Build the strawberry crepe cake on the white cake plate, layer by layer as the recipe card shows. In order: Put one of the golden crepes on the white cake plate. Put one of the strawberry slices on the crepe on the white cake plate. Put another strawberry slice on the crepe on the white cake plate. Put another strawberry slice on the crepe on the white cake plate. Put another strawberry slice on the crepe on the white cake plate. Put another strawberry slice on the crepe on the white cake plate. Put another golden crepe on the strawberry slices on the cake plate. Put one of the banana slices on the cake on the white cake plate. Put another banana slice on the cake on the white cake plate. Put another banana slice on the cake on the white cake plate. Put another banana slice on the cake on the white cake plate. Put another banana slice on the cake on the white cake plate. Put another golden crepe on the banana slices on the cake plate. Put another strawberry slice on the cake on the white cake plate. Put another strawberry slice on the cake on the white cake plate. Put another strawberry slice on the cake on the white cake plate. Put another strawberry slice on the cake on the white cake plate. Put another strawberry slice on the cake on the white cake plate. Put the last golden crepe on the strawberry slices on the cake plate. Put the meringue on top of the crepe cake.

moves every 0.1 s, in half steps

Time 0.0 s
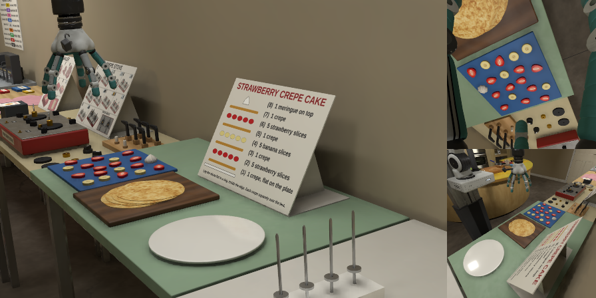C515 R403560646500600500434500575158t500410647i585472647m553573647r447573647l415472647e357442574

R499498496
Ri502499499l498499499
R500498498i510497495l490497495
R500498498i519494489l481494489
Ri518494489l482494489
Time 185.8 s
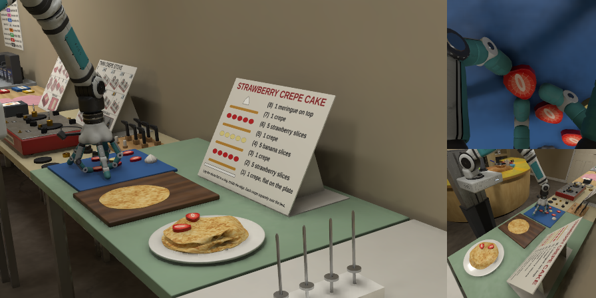C515 R398632703500600500576500565038t500471632i613463629m515521632r485521632l387463630e376490643

Rt500503500m497496500r502496500
Rt500501500m497496500r499500500
Rm497496500r499501500
Rt500502499i499500501m500499499r501499499
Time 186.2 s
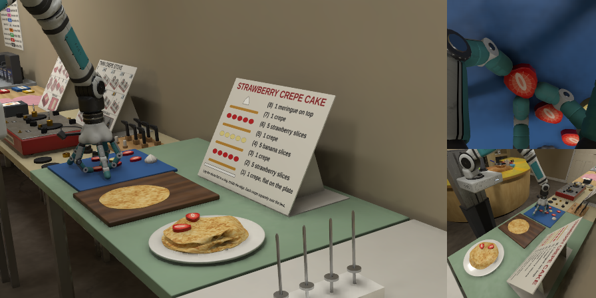C515 R398632703500600500576500565034t500472632i613463629m513518633r485520632l387463630e376490643

Ri497501503m500500499l503501502
R501494496t500503499i496502504m500500499r502498499l504501504
R501488496i496502504l504501504
R500480498i496501503m499498499r501499500l506502505
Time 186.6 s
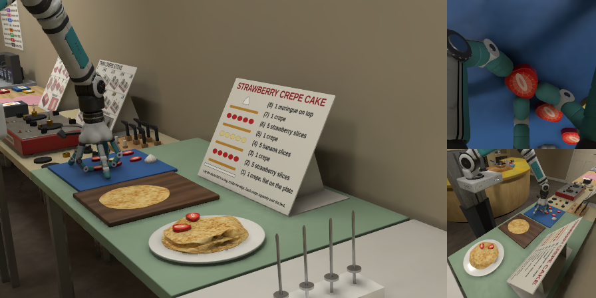C515 R398632703500600500576500565033t500473632i609465632m513519632r486519632l391464632e376489642

R501476496l503501503
R504464491
R508458485i497501503
R510464486i495502503
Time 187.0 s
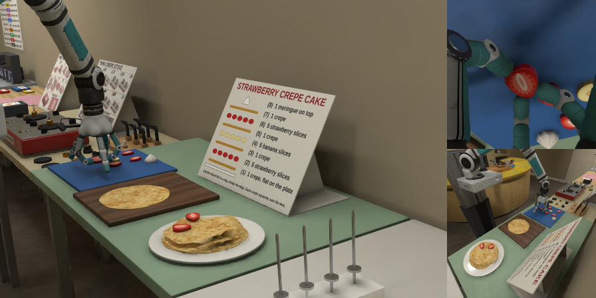C515 R399625702500600500576500565033t500473632i606465635m513519632r486519632l395466637e375484640

R507478487
R504488491i498501501
hold
hold
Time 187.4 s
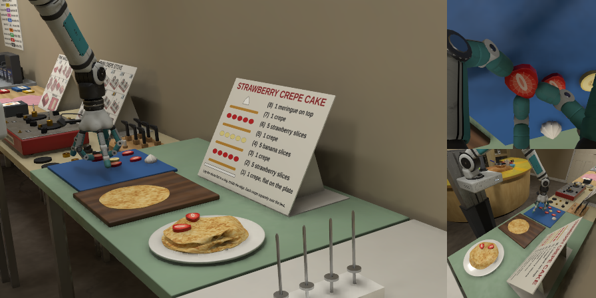C515 R400622700500600500576500565033t500473632i602467637m513519632r486519632l395466636e376482638

hold
R507488489
R517480475m500498499
R535480451t500501500l498499498
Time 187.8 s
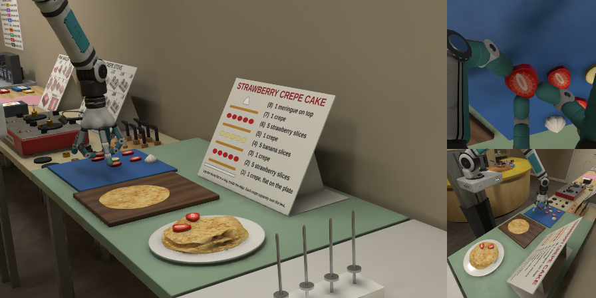C515 R402620698500600500576500565033t500473632i602467637m514518632r486519632l395466636e377480636

R552488427i501500499l497499498
R562494412
R565496407i502499499
R565496407
